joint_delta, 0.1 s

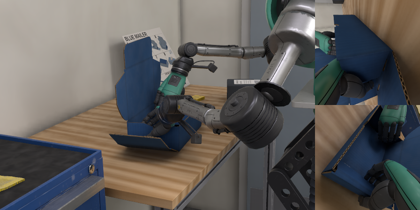R joints 44 31 -52 89 63 -70 -56, 500 -79 40, 25 -18 -95, -2 98 -19, 37, tips 16 22 124, 21 74 125, 4 74 125, -13 71 121, -27 74 109. L joints 14 50 -42 111 37 -28 -58, 481 135 26, 77 8 -64, -6 100 6, 0, tips 18 -43 123, 22 -56 126, 4 -52 126, -12 -50 121, -27 -54 109. Torso joints 350. Base. Camera -150 1273 484, 45 -86 -26, -89 -45 -3

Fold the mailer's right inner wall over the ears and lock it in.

R508495487498473489523485t500510498i500492498m501495499r500496500l500497500 L488495500489481519496500t501471485i498517492m500509496r500502499l500500500 B500500500
